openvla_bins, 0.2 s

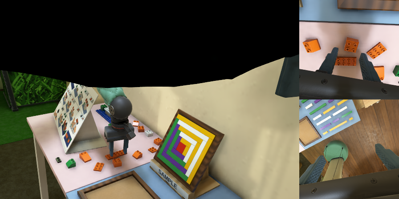R 91 -37 251, -7 92 38, 35 38 -86, 110. L -130 216 1058, -10 89 44, -91 10 -39, 48. Base. Camera 672, 6 -92 -38

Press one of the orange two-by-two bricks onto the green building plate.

128 128 128 128 128 128 255 126 136 128 128 128 128 110 128 128 128
